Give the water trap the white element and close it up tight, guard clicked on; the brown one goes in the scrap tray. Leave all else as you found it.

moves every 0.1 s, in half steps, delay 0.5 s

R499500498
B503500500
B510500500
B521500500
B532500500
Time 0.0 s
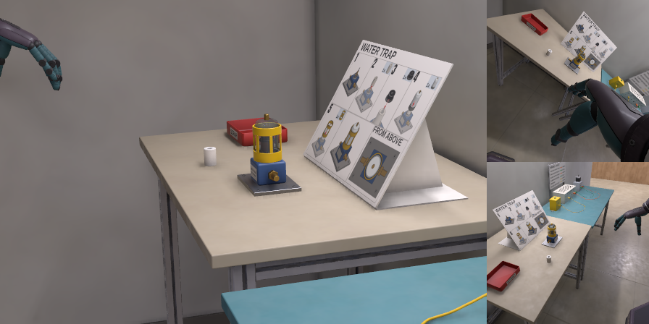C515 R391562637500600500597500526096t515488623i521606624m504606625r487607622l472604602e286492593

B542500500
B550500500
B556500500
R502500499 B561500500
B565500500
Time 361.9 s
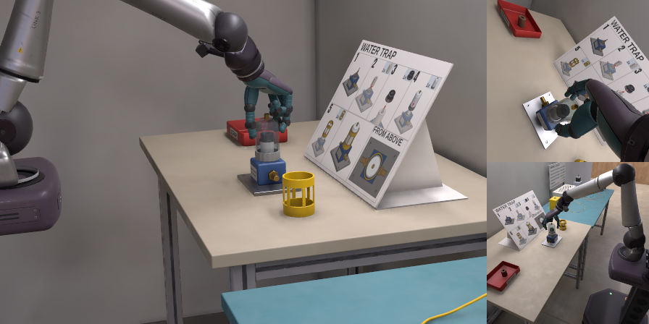C515 R508592657500600498564501577063t515508624i524585625m506586625r490540566l479539559e415498634

R499498496501412502500
R499498496501418502500
R499498496501426502500
R499500496501434502500
R499500498499442503500
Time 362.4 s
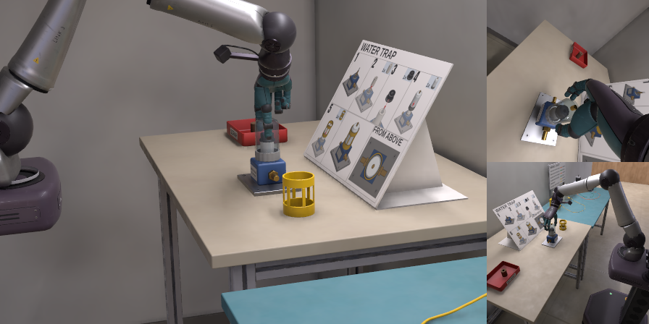C515 R508592657501600499485501599063t515508624i524585625m506586625r490540566l479539559e433508629

R497500499498460501500
hold
R497498499
hold
hold
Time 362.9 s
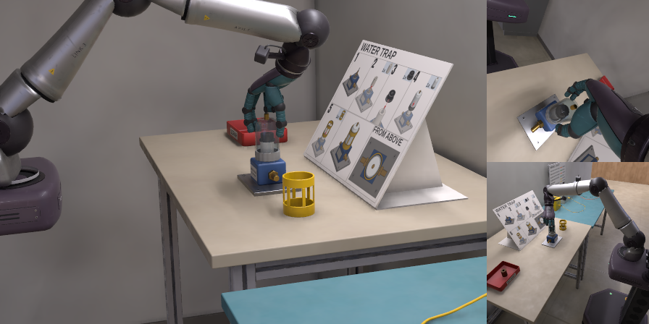C515 R508592657500600500430500571063t515508624i524585625m506586625r490540566l479539559e445519631

Rt500505500i500495500m500495500
hold
Rt500505500i500495500m500495500
Rt500505500i500495500m500495500
Ri500495500m500495500
Rt500504500i500495500m500495500
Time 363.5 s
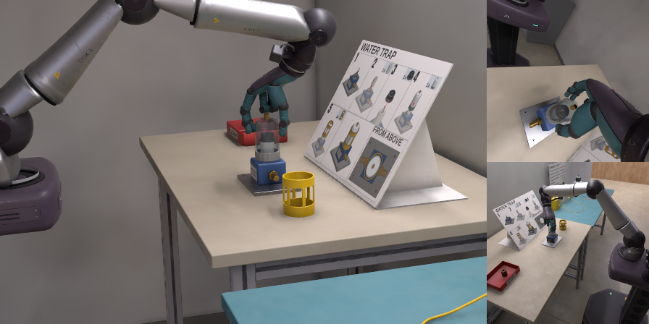C515 R508592657500600500418500558062t515508624i524585625m506586625r490540566l479539559e448522632

Rt500504500i500495500m500495500
Rt500499500i500495500m501500500
Rt501512499i499494499m500495499r500500499l500500499
Rt502526494i498488497m500489496r500500497l500500497
Rt503539488i497482495m499482494
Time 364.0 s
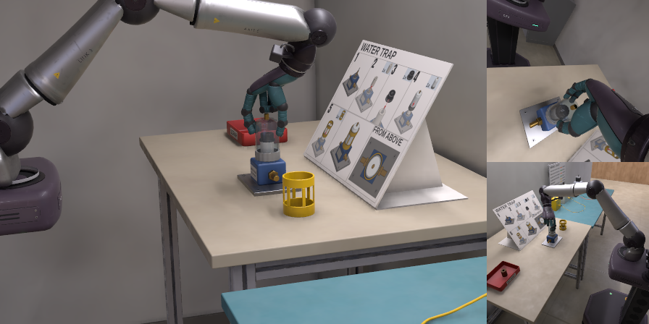C515 R508592657500600500418500558047t515515624i524577625m506578625r490540566l479539559e448522632

Rr500500497l501500497
Rt504538487i498480495m500481494r500500497l501501498
Rl501501498
Rr500500497l500500498
Rr500500497l500500498
hold
Rr500501498l500501498
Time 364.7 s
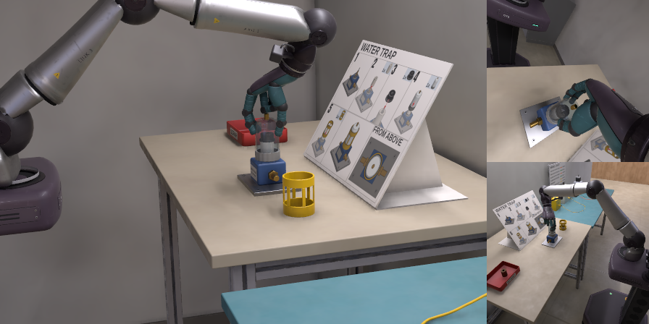C515 R508592657500600499418500558041t515518624i524574625m505575625r490540563l479539556e448522632

R497498499500506500500
R497498499500516500500
R497498499502526499500r499501499l500501499
R497498499502534499500
R497498499500538500500
R497498499500542500500r500501499
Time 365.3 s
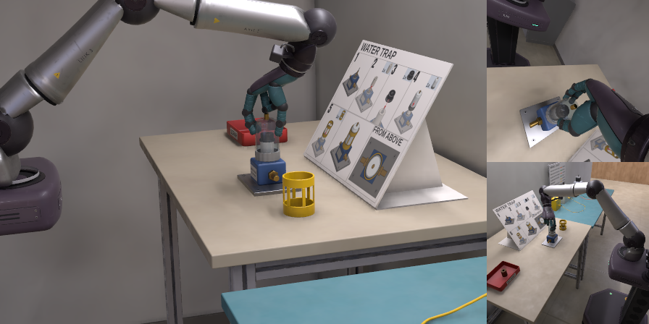C515 R508592657500600499418500558041t515519624i525574625m506575625r491540558l479540553e448522632

R497498499500544500500e476476498
R497498499502548499500
R497498499500550500500
R499498498500552500500
R499498498500554500500
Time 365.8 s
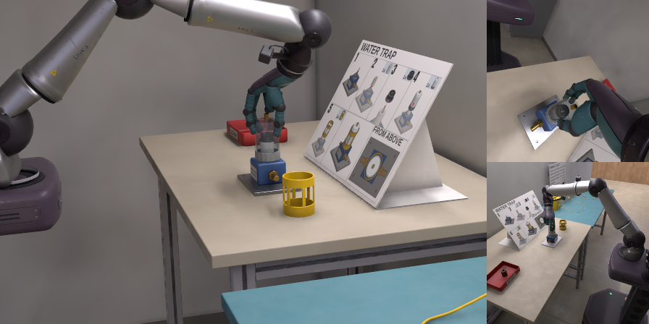C515 R508592657500600500431500573041t515518624i525574625m506575625r490541557l478542551e445518630

R499498498500558500500
R499498498499560498500
R499498498499562498500t506537487i496480495m499480494r500501499
R499498498501564497500
R499498498502566499500
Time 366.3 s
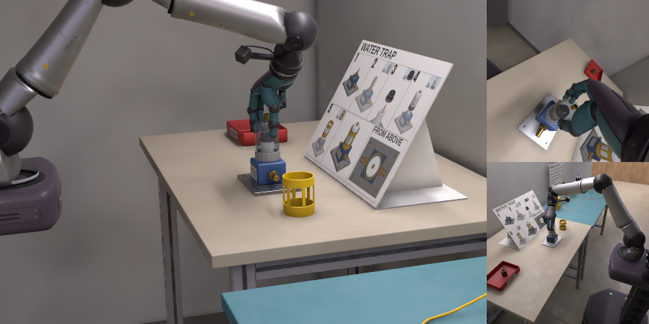C515 R508592657499600500462500593041t514519624i525574625m506575625r490542556l478542551e439512629

R499498498500568500500
R499498498500570500500
R497498499499570498500
R497498499499572498500e445478523
R497498499499572498500
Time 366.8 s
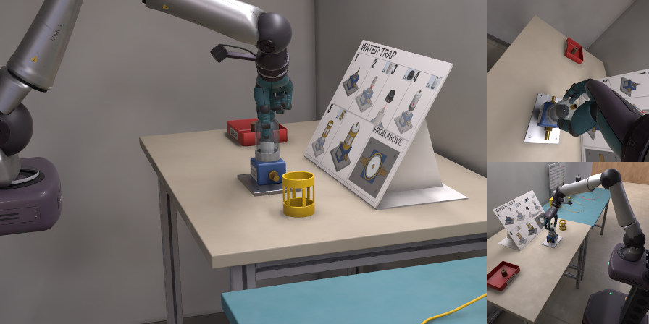C515 R508592657500600500508500600041t516519624i524574625m506575625r490543556l478542551e429505629

R497498499500574500500t502537487i498479494
R497498497500574500500
R497498497498576501500
R497500497498576501500
R497500499498576501500
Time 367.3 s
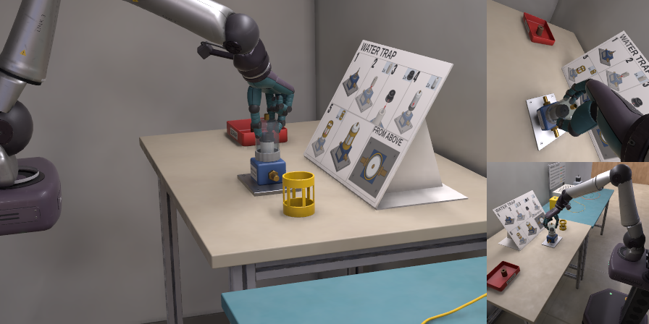C515 R508592657500600500559500581041t517519624i524574625m505575625r490543556l478542551e417499632

R497500499500576500500e466518598
R497500499498576501500
R497498497498574501500
R497498497498574501500t501537488
R497498497498574501500
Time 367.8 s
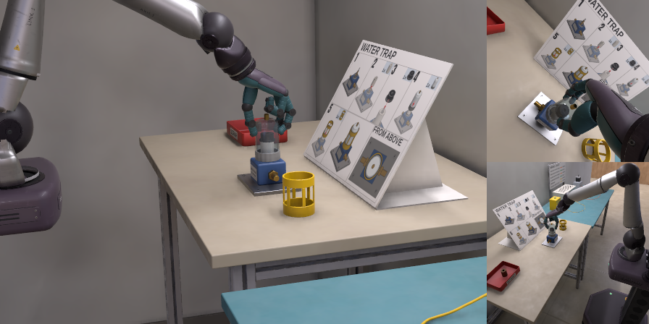C515 R508592657500600500594500535041t516519624i525574625m505575625r490543556l478542551e407496640

R497498499498574501500
R497498499498572501500
R497498497498570501500e511584592
R497498497500570500500
R497498499500568500500
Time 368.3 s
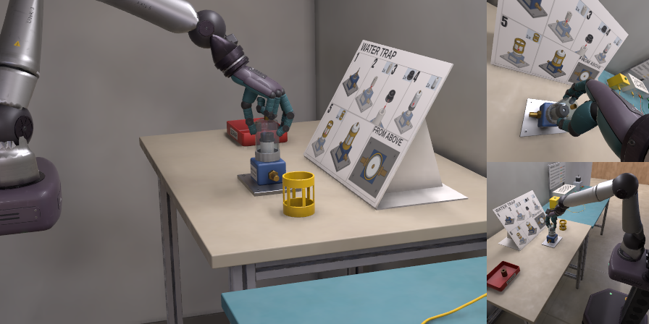C515 R508592657500600501597500477041t516519624i525574625m505575625r490543556l478542551e400503664

R497498499500566500500
R497498499501562502500
R497500499501560502500
R497500497501558502500
R497500499501556502500
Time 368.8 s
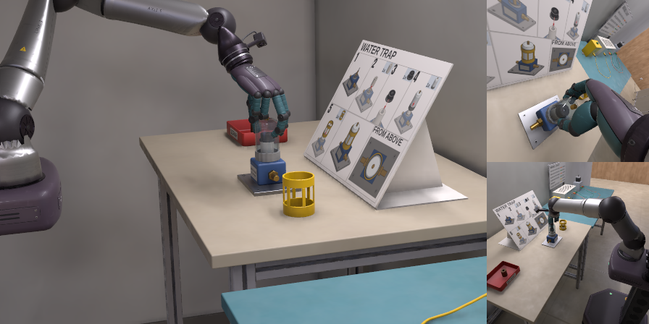C515 R508592657500600500571500429041t515519624i525574625m506575625r490543556l478542551e400520686

R497500499501554502500
R496500500501550502500
R496498500500546500500
R497498499500544500500
R497500499503542501500e545526489
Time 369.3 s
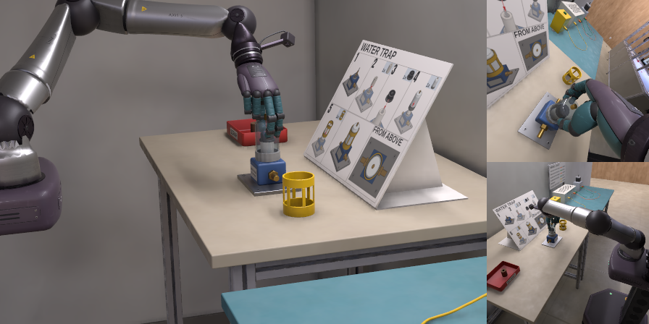C515 R508592657501600500529499404041t515519624i525574625m506575625r490543556l478542551e409533693

R497500499503538501500
R496500501503536501500t504537487i496479494m500480493
R496500501501528502500
hold
R498500501503506501500
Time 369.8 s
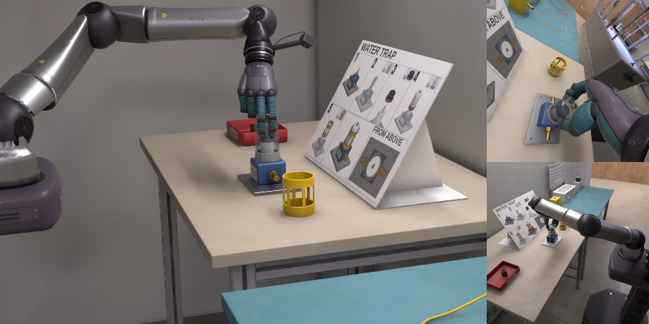C515 R508592657501600499490499400041t515519624i525574625m506575625r490543556l478542551e419540693

hold
hold
Rt501530491i497483496m500484495
Rt500512498i499493499m500494499
Rt500499500i500501500m500501500
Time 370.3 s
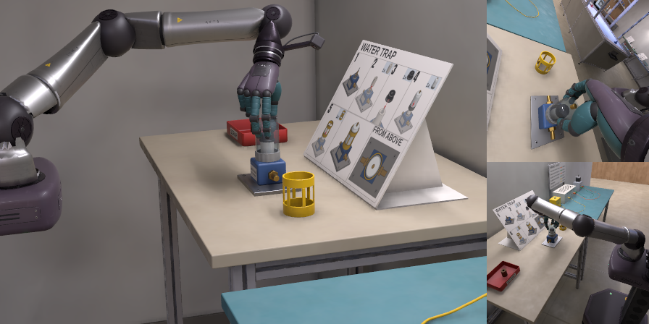C515 R508592657500600499466499406041t516519624i525574625m506575625r490543556l478542551e427544690

Rt500497500i500503500m500503500
Rt500495500i500504500m500504500
Rt499487500i499512500m500512500r500499502l500499503
Rt499490500i499512500m500512500r500498506
Rt499494500i499508500m500505500r500499505l501498506
Rt499500500i499499500m500499500r500499503
Rm500496500r500498503l500500503
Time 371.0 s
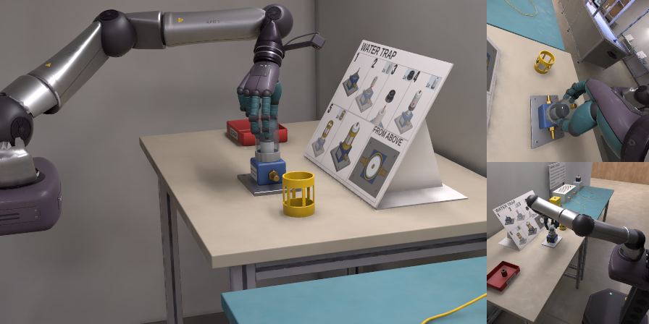C515 R508592657500600499465499406045t516517624i525577625m506578626r490543556l478542551e427544690

Ri500497500r500498503l500500502
Rt500501500r500499503l500500502
hold
Rr500501502
hold
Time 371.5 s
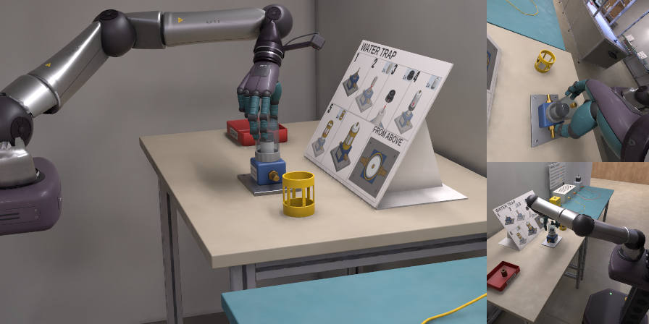C515 R508592658500600500465500406066t515507624i524589626m506587626r490541561l479540557e427544690

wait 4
R497498497500480500500
R497498497500460500500
R497498499500444500500
R499498498500436500500
R499498498499426498500e430464513
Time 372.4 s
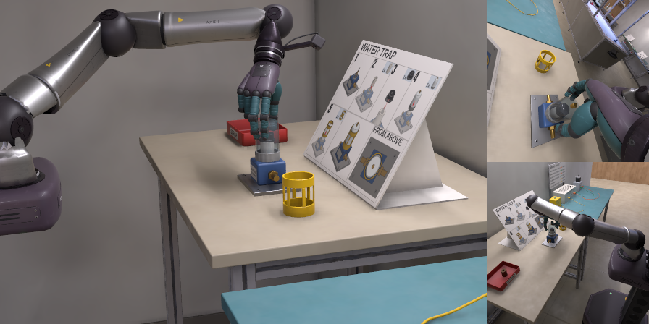C515 R508592657500600500465500406062t515508624i524586626m506585626r490540566l479540559e427544690

R497498497499420498500
R497498497499412498500
R499496496500406500500
R499498496500400500500
R499498496499396498500
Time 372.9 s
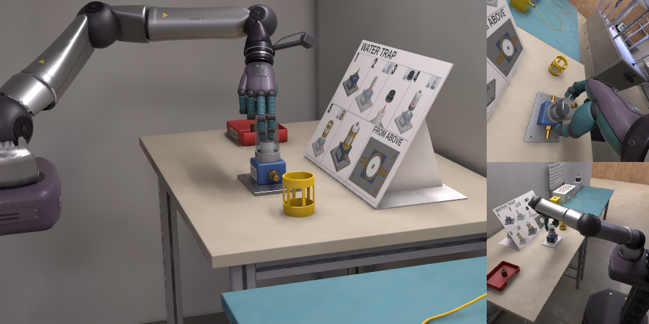C515 R508592657499600500500500400062t515508624i524586626m506585626r490540566l479540559e419539692

R497500497501390497500
R497500497502388499500
R497498497502396499500
R499496496501408497500
R499494498501414497500
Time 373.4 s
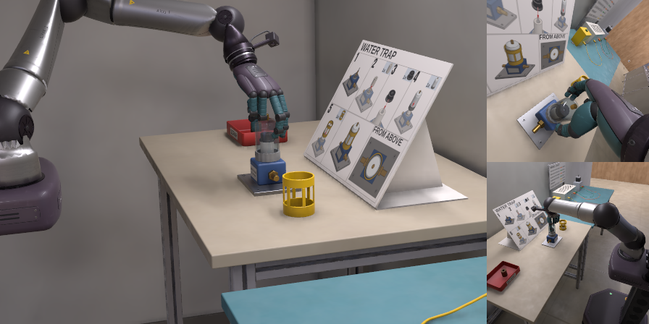C515 R508592657499600500566501425062t515508624i524586626m506585626r490540566l479540559e403524689

R499494498501418497500
R499492496501420497500e533480396
R499494496504420499500e535492418
R499494498504412499500
R501494497504404499500
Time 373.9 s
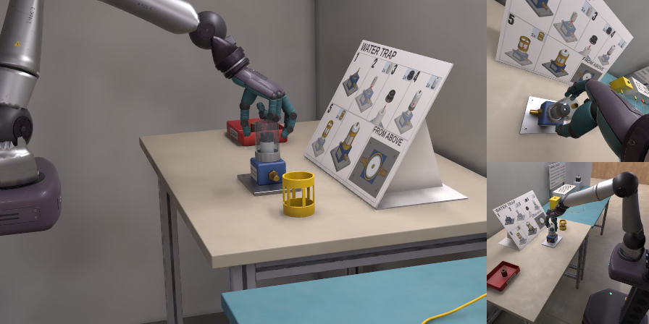C515 R508593657498600499600501495062t515508624i524586626m506585626r490540566l479540559e401501659

R501494497504394499500
R499496498503388501500
R499496498503388501500
R499498496503390501500
R499498496503394503500e588552490
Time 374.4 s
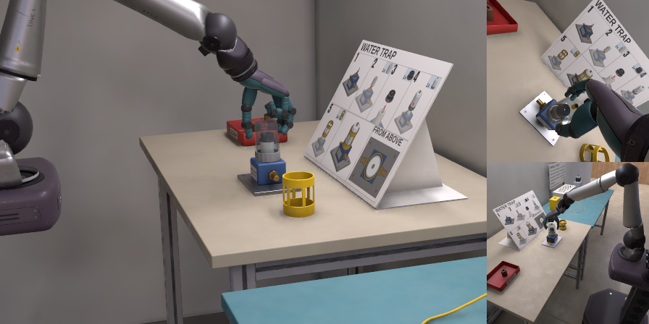C515 R508592657499600499583501556062t515508624i524586626m506585626r490540566l479540559e409497637

R499498496503398503500
R499498496501404502500
R499500496501410502500
R499500496501416502500
R499500498501424502500
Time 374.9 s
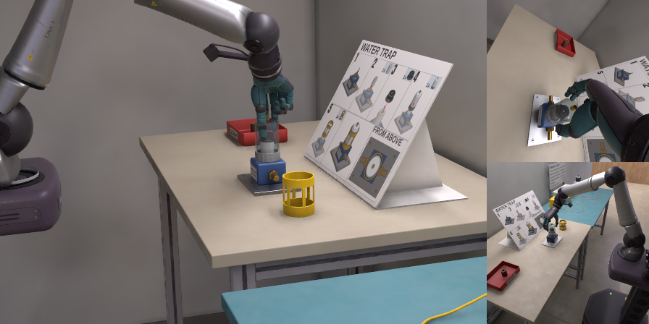C515 R508592657501600499512501599062t515508624i524586626m506585626r490540566l479540559e425503629

R499498498501432502500
R497498499501440502500
R497498497498456501500
hold
R497498499
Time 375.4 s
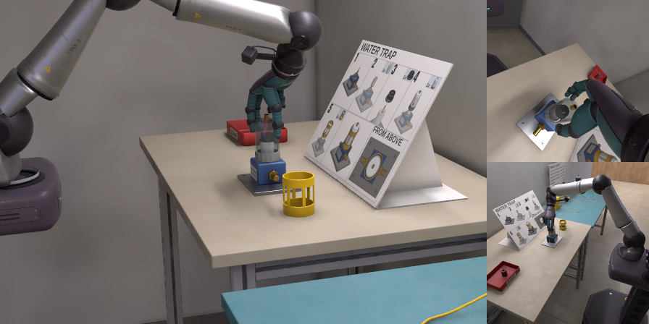C515 R508592657500600500444500583062t515508624i524586626m506585626r490540566l479540559e441515628

hold
hold
Rt500505500i500496500m500495500
hold
Ri500496500m500495500
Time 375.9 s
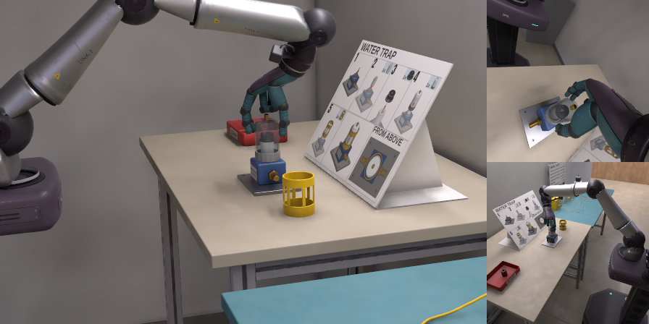C515 R508592657500600500418500558062t515508624i524586626m506585626r490540566l479540559e448522631

Rt500504500i500495500m500495500
Rt500504500i500495500m501494500
Rt500504500i500495500m501494500
Rt500504500i500495500m500494500
Rt500499500i500494500m500499500
Ri500494500m500500499
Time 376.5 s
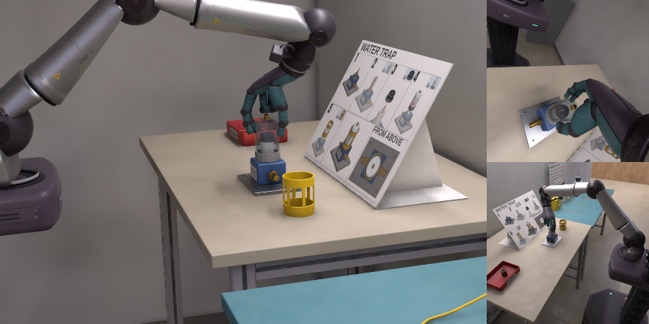C515 R508592657500600499418500558053t515513624i524582626m506580626r490540566l479540559e448522631

Rt500504500i500498500m500497499
Rt501520497i499493498m500489497r500500498l500500499
Rt503534491i498486496m499483495r500500497l500500497
Rt503540487i498481495m499480493l501500497
Rt503538488r500500497
Rt503538488i498480495m500479493r500500497l501501498
Rt502533490i498482496m500481494l500500498
Rt501528493i498485497m500484495r500500497l500500498
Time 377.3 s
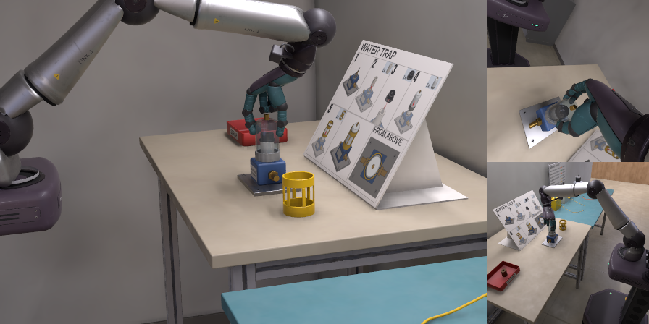C515 R508592657500600499418500558044t515515625i524574626m506574625r490540565l479540559e448522631

Rt502532491i498483496m499482494l500500498
Rt503538488i498481495m499479493r500501497l500501498
R497498499502506499500t502534490i498483496m499481494l500501498
R497498499502514499500t501528493i498486497m500485496l500501498
R497498499500520500500m500485495r499501498
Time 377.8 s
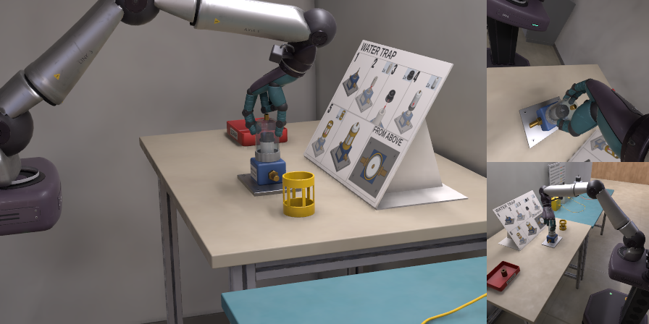C515 R508592657500600500419500558041t516517625i524573625m507574625r490540561l479540555e448522631

R498498501500524500500l500501499
R498500501500526500500m499484495r499501499e489488500
R499500498500530500500
R497500499500532500500t503528493r500502499
R499500498500534500500
R499500498500534500500
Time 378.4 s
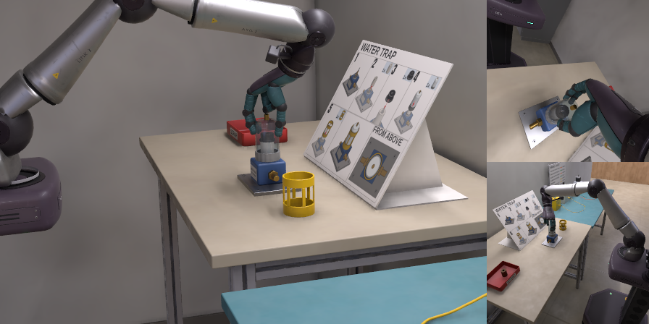C515 R508592657500600500423500563042t514517624i524573625m507574626r490541557l478541552e447521630

R499500498500534500500
R499500498500532500500t503529493
R499500498499532498500t503528493
R499500498499530498500t503529493
R499500498500526500500t503531491i498484496m500483494
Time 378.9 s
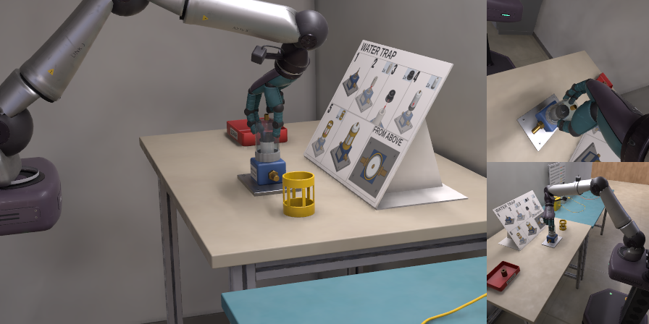C515 R508592657500600500439500579042t514517624i524573625m506574626r490543556l478542551e444517629

R499500498500522500500t504533491m500482494
R499500498500518500500t504531491m499483494
Rt504535490i497483496m499481494
Rt505538488i497481495m499479493
Rt505539487
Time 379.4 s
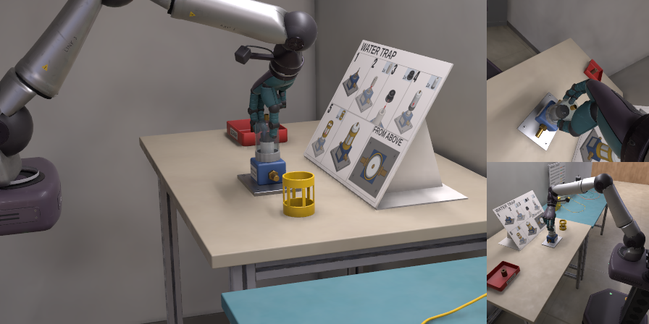C515 R508592657500600500461500592042t515517624i524573626m506574626r490543555l478542551e439513628

hold
hold
R499500498500506500500i498480494
R499500498500514500500
R499500498500520500500
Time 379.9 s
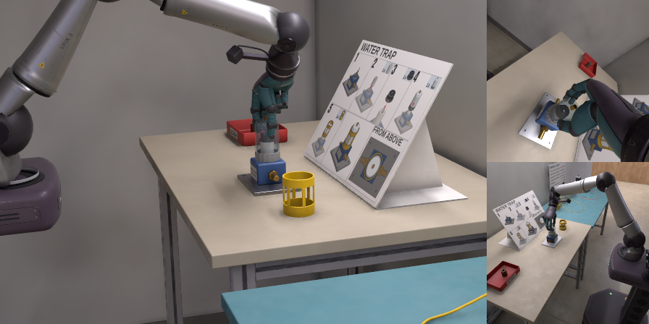C515 R508592657499600500472500596041t515517624i524573625m507574626r490543555l478542551e437511627

R499500498499524498500
R499500496499526498500
R499500496499530498500
R499500496500532500500
R499500498500534500500
R499500498500536500500t509538487m498478492e474484510
R499498498500536500500
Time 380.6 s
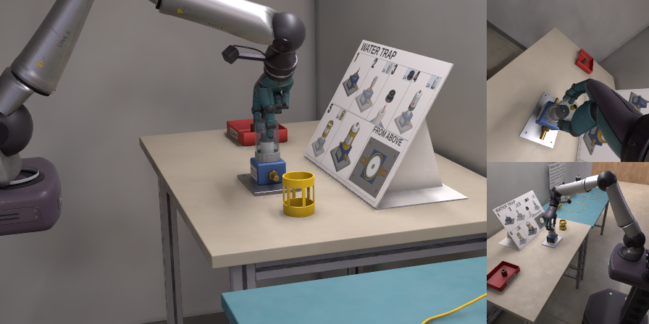C515 R508592657499600500482500598041t514517624i525573625m507574626r490543555l478542551e435509627

R500498496500536500500
R500498496500534500500t511539487
R500498496499532498500
R501498497499528498500
R501498497499526498500t513539487i496481495
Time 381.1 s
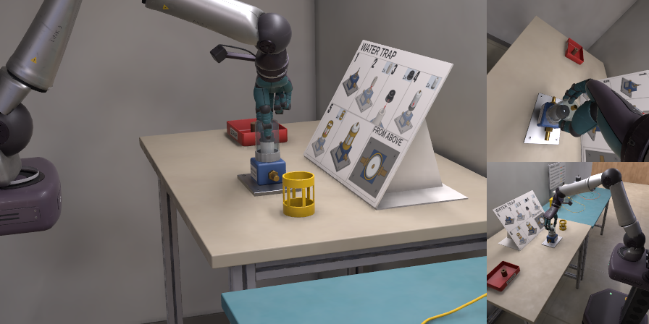C515 R508592657500600500505500600041t511518624i525572625m507574626r490543555l478542551e429505628

R501498497500522500500
R501498497500516500500
R502498495t517539486
hold
hold
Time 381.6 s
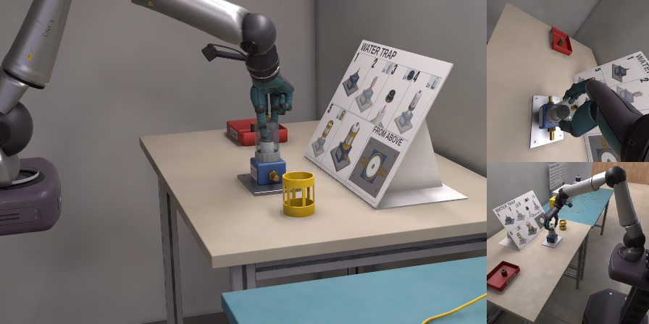C515 R508592657500600500529500596040t511518624i525572625m507574626r490543555l478542551e424502629

R502498495499510498500t518540486
R502498495499514498500
R502498495499520498500t519540486
R504498494500522500500
R504498494500524500500
R504498494500524500500t520540486m498477492
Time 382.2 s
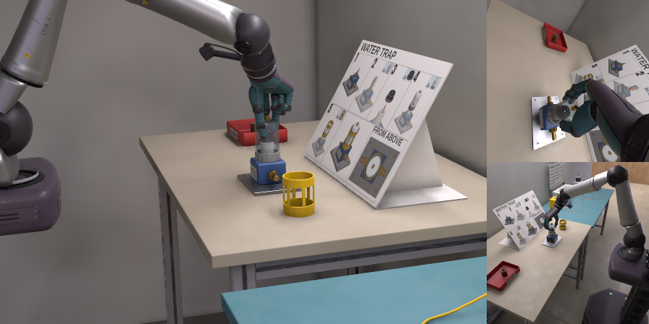C515 R507592658499600500536500593040t509518624i525571625m507574626r490543555l478542551e422501630

R506498493499524498500
R506498493499522498500
hold
hold
Rt521540485m496476491
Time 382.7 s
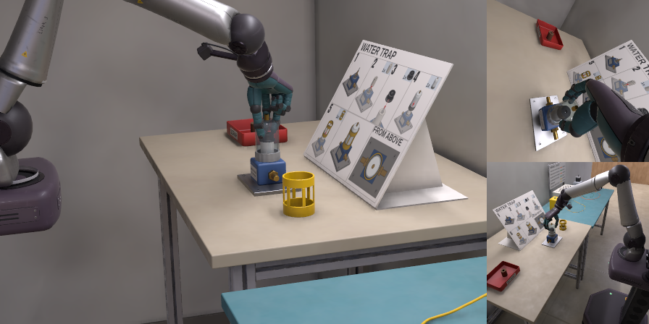C515 R507592658499600500544500590040t510518624i525570625m508575626r490543555l478542551e420500630

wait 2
Rt512521496i497492498m499487496
Rt500501500i500501500m501500500
Rt500498500i500502500m501502500
Rt501496500i500504500m501504500
Rt502491500i499509500m500509500r500499502l500499501
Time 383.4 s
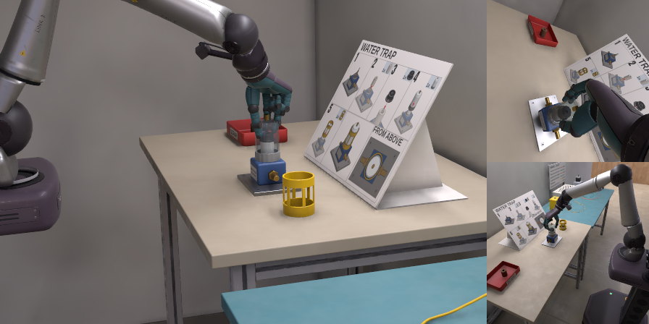C515 R507592658500600500551500586040t510517624i525569625m507575626r490543555l478542551e418499631

Rt503481499i500522499m499520499r500496503l501498505
Rt504484500i499526498m498516499r500499505l500499503
Rt503490500i498515499r500499504l501498506
R497500499t502498500i498503500r500500507
Rr500499505
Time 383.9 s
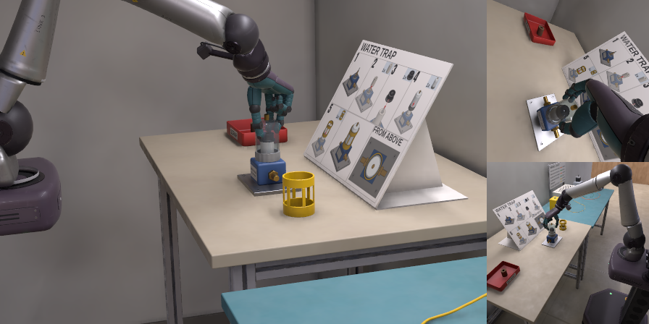C515 R508592657500600500554500584048t510514624i526575625m508579626r490543555l478542551e418499631

Rt501501500m500499500r500500504l500500502
Rr500500502
hold
hold
R499486498500502500500
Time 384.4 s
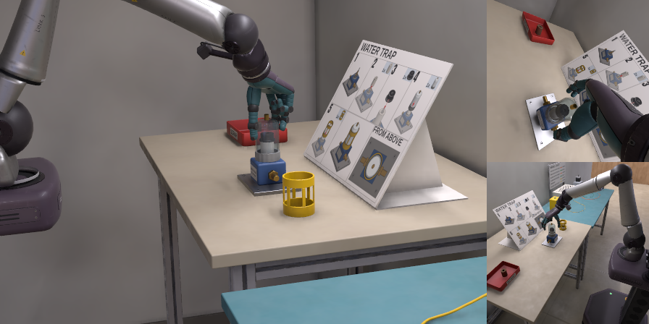C515 R508592657500600500555500583084t514498624i524597625m507596625r490540563l479539558e418499631

R499474498500504500500
R497462499500506500500
R497460499500508500500
R497454499500508500500
R497452499500508500500
R498450494500510500500
R501450491500514500500
